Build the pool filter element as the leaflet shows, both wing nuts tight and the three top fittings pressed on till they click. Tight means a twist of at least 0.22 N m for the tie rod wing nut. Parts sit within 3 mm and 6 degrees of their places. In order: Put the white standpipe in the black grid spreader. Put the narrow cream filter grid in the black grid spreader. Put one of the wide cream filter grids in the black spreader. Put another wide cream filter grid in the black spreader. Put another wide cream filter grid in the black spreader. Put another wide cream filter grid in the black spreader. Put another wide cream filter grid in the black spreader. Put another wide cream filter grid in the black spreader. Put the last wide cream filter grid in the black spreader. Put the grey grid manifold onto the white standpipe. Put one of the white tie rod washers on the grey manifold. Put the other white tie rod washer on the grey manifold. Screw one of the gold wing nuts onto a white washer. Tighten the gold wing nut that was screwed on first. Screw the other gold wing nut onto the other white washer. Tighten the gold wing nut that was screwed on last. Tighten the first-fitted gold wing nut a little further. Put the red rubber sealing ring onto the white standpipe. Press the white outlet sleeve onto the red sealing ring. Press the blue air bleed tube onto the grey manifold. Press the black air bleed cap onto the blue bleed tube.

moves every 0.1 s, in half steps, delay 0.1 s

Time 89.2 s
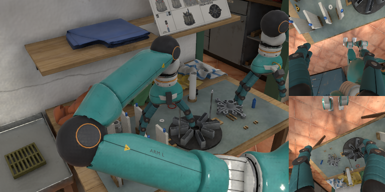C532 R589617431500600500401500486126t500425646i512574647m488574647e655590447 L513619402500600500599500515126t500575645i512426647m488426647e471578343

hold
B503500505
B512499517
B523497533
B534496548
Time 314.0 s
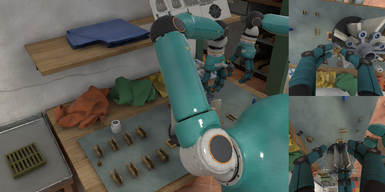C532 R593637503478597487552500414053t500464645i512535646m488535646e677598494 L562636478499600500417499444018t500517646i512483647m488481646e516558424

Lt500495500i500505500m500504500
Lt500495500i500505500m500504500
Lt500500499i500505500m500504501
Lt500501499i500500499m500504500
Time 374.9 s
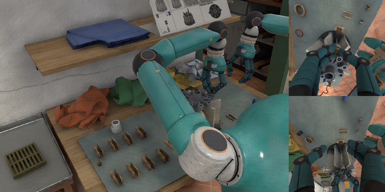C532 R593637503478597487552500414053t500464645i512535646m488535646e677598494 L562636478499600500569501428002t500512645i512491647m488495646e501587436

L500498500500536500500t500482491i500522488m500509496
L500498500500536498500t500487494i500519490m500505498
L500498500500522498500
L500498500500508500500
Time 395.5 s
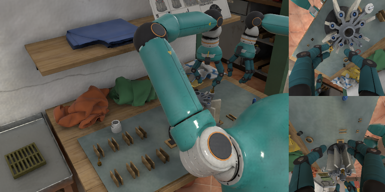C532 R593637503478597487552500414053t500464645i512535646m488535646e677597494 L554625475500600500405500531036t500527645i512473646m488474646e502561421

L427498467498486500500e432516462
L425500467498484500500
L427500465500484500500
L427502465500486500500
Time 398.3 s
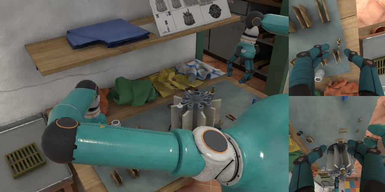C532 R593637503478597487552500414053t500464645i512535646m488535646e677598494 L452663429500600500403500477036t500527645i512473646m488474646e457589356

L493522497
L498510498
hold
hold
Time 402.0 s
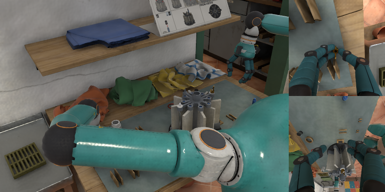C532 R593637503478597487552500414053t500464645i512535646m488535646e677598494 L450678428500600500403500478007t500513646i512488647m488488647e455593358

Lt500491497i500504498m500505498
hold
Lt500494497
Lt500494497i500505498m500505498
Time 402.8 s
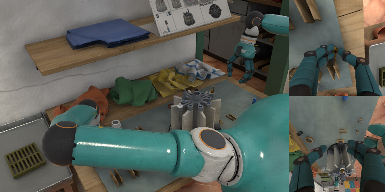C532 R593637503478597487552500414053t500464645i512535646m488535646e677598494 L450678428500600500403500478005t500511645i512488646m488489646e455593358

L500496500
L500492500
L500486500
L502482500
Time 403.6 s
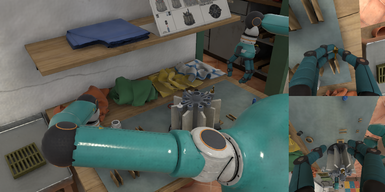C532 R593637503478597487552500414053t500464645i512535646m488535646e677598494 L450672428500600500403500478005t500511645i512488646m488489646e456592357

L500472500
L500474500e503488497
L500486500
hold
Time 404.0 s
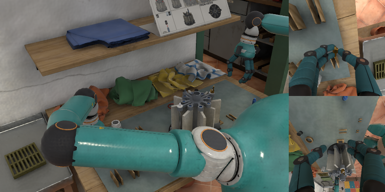C532 R593637503478597487552500414053t500464645i512535646m488535646e677597494 L450667428500600500403500478005t500511645i512488646m488489646e457590356

hold
hold
L504486501
L509470504
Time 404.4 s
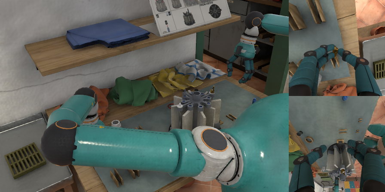C532 R593637503478597486552500414053t500464645i512535646m488535646e677597494 L450666428500600500403500478005t500511645i512488646m488489646e457590356

L514454507500498500500
L518446506500496500500
L520440508500496500500
L520440508
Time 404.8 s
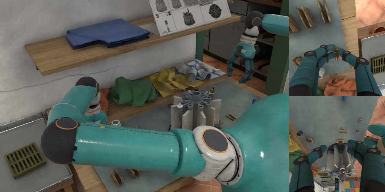C532 R593637503478597487552500414053t500464645i512535646m488535646e677597494 L454655429499600500403499476005t500511645i512488646m488489646e457588355

L525440509500496500500
L527444510
L534448513500496498500
L540454516500496498500
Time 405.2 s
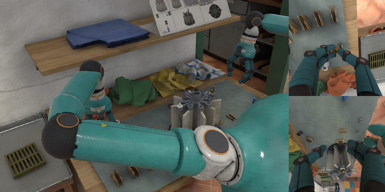C532 R593637503478597487552500414053t500464645i512535646m488535646e677597494 L459644431499600500404500474005t500511645i512488646m488489646e458586356

L547462518500496500500e507476521
L551470519500496500500
L556478520500494500500
L558484522
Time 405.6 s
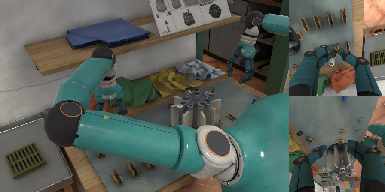C532 R593637503478597487552500414053t500464645i512535646m488535646e677597494 L470636435500600500405500470005t500511645i512488646m488489646e459581360

L558486522500496498500
L560484522500496498500
L561484523500496500500e514474536
L559484524500496500500
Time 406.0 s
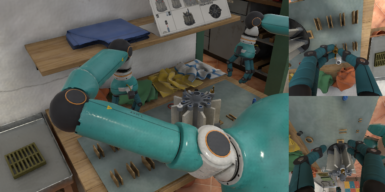C532 R593637503478597487552500414053t500464645i512535646m488535646e677597494 L482633440500600500406500467005t500511645i512488646m488489646e460578367

L558484522500494500500
L558486522
L559486524500496498500
L557484524500496498500
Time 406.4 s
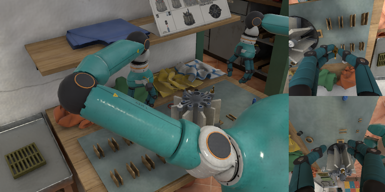C532 R593637503478597487552500414053t500464645i512535646m488535646e677598494 L497629445500600500407499463005t500511645i512488646m488489646e465571378

L559486524500496500500
L559488524500494500500
L561490523e529474539
L560494522502496500500
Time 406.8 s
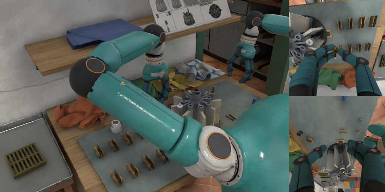C532 R593637503478597487552500414053t500464645i512535646m488535646e677598494 L508626450500600499408499460005t500511645i512488646m488489646e469568385

L560498522500494500500
L558500522500494500500
L551504519500496498500
L544504515502496498500
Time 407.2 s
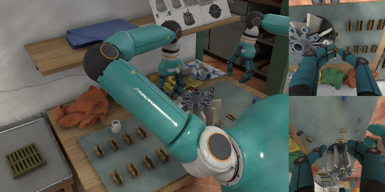C532 R593637503478597487552500414053t500464645i512535646m488535646e677598494 L521626455499600500410499457005t500511645i512488646m488489646e475563394

L533502511
L525500509500498500500
L513502505
hold
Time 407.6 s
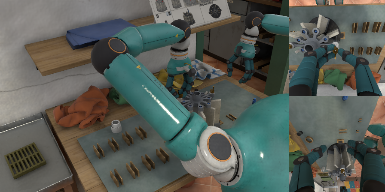C532 R593637503478597487552500414053t500464645i512535646m488535646e677598494 L528627457500600500411500455005t500511645i512488646m488489646e480562400

hold
hold
hold
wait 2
L498502500
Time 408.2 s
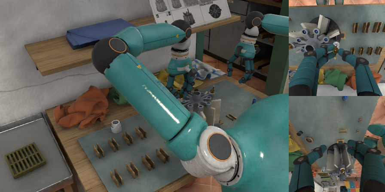C532 R593637503478597487552500414053t500464645i512535646m488535646e677598494 L528627457500600500411500455005t500511645i512488646m488489646e480562400

L498506500502500500500
L498512500
L496516501502500498500
L496516501
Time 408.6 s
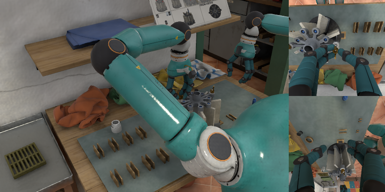C532 R593637503478597487552500414053t500464645i512535646m488535646e677598494 L527629457501600501411501455005t500511645i512488646m488489646e479563400

L498516500
L500512502
L500508500
hold
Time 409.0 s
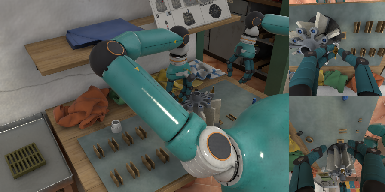C532 R593637503478597487552500414053t500464645i512535646m488535646e677598494 L527632457501600501411501455005t500511645i512488646m488489646e478564400

L500500500
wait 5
L500502500
L500504500
L500506500
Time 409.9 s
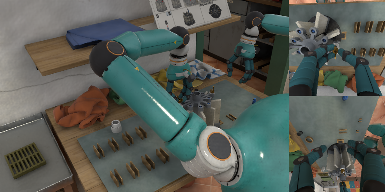C532 R593637503478597487552500414053t500464645i512535646m488535646e677598494 L527632457501600501411501455005t500511645i512488646m488489646e478564400

L502506500
L502506500
L500506500
L500506500
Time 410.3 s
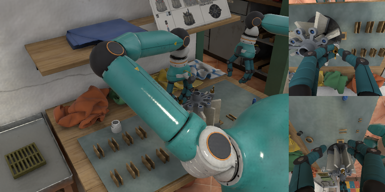C532 R593637503478597487552500414053t500464645i512535646m488535646e677598494 L527633457501600501411501455005t500511645i512488646m488489646e478565401

L500504500
L500504500
L500504500
L500504500
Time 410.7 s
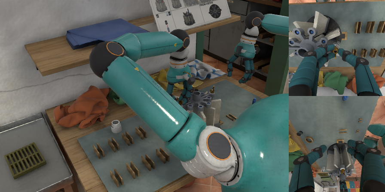C532 R593637503478597487552500414053t500464645i512535646m488535646e677598494 L527634457501600501411502455005t500511645i512488646m488489646e478565401

L500504500
hold
hold
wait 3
L500500502498508502500t500492497i500507498m500508497
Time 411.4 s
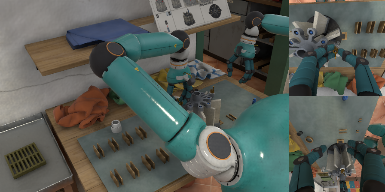C532 R593637503478597487552500414053t500464645i512535646m488535646e677598494 L527635457501600501411501455005t500511645i512488646m488489646e478565401

L500502502498516502500t500491496i500508497
L500502502498524502500
L500500502500532500500t500494498i500506498m500504498e501502504
L500500500500550500500e497506503
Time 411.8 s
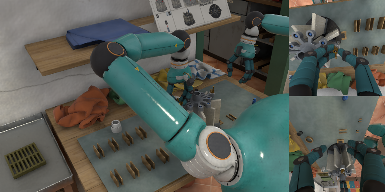C532 R593637503478597487552500414053t500464645i512535646m488535646e677598494 L527635458500600500406500465004t500511645i512488646m488491646e478566402

L500500500500566500500e493512506
L500502500500580500500e492518508
L500502500500592500500e490520508
L500500500500598500500
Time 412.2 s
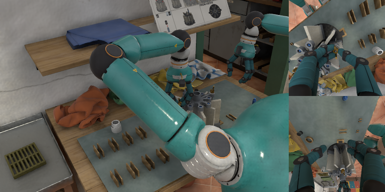C532 R593637503478597487552500414053t500464645i512535646m488535646e677597494 L527635458500600500401500511005t500511645i512488646m488491646e477568403

L500500500500598500500t500492496i500507497
L500502500500598500500t500491496i500508497m500505498
L500502500500596502500t500490496i500509497
L502502498498596502500m500506498e496516509
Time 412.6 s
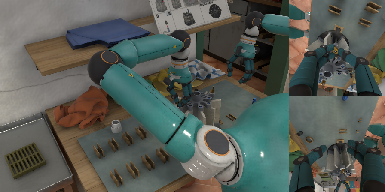C532 R593637503478597486552500414053t500464645i512535646m488535646e677597494 L528635458500600500434500575004t500511645i512488646m488490646e474573405

L502502498498598500500e495514507
L500502498498598500500m500505498e493518506
L499502496500598500500e493520506
L499502496500598500500e491522506
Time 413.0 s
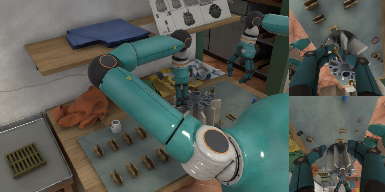C532 R593637503478597487552500414053t500464645i512535646m488535646e677597494 L528635458500600500500500600004t500511645i512488646m488491645e473577407

L498500498500598500500e493520506
L498502498500596500500e493520508
L498502498500596500500e495520507
L498502498500598500500e495518507
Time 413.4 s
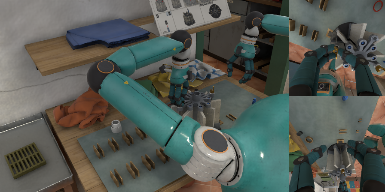C532 R593637503478597486552500414053t500464645i512535646m488535646e677597494 L528635458500600500566500575004t500511646i512488646m488491645e472581409

L498502498498598502500e496522509
L498502498500598502500m500503499e497518507
L498502498500598500500e495520505
L498502498500598500500e495520505
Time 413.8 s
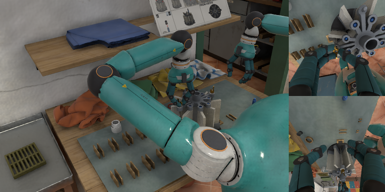C532 R593637503478597486552500414053t500464645i512535646m488535646e677598494 L529635457500600500600500502004t500511646i512488646m488492645e471586411

L498502498500598500500e495520505
L498502500498596500500i500507497m500502499e498520509
L498502500498598500500t500489495i500508497m500503499e498520509
L496502501500598500500t500490495i500507497m500502499e497520507
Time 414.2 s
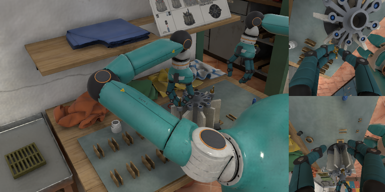C532 R593637503478597487552500414053t500464645i512535646m488535646e677597494 L528635457500600500582500443004t500511646i512488646m488491645e470589412

L496502501500596500500t500489495i500508497m500503499e497518505
L498502500500596500500
L498502500500598500500e500506502
L498502502500598500500e499494496
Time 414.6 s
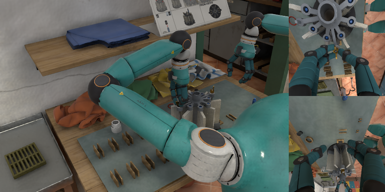C532 R593637503478597486552500414053t500464645i512535646m488535646e677597494 L528635457500600500514500401004t500511645i512488646m488491645e470593413

L498500502500596500500e500500500
L498500502500588500500
L498502502500576500500t500491496i500507497m500502500
L500502502500558500500t500490496i500508497
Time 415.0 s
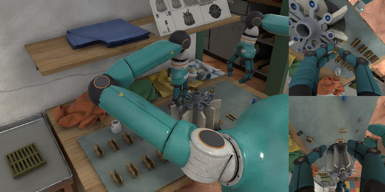C532 R593637503478597487552500414053t500464645i512535646m488535646e677598494 L527635457500600500455500411004t500511645i512488646m488491645e469594413

L500500500500540500500t500489495i500509496m500503499
L500502500500520500500
Lt500491496i500508497m500502499
Lt500493497i500507498m500501500
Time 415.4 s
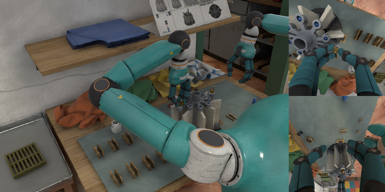C532 R593637503478597487552500414053t500464645i512535646m488535646e677598494 L527635457500600500429500429004t500510645i512488646m488491646e469596414

Lt500492496i500508497m500502499
Lt500490496i500509497m500503499
hold
Lt500492497i500507497
Lt500498499i500502499m500501500
Lt500501500i500499500m500499500
Lt500502500i500498500m500498500
Lt500503500i500497500m500496500
Lt500504500i500496500m500495500
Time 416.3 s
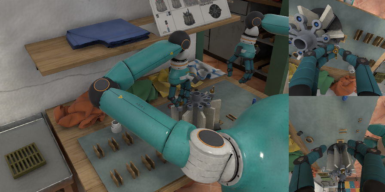C532 R593637503478597487552500414053t500464645i512535646m488535646e677598494 L527636457500600500429500429009t500513645i512486646m488489646e469596414

Lt500513500i500488501m500487501
Lt500515500i500487501m500485501
Li500491500
hold
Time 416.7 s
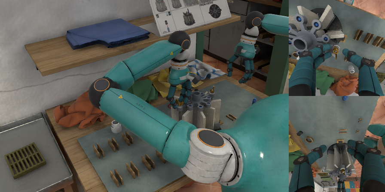C532 R593637503478597487552500414053t500464645i512535646m488535646e677598494 L527636457500600500429500429036t500527646i512474647m488475647e469597414

Li500498500
Li500499500
hold
L500500502500492500500
L500500502500480500500
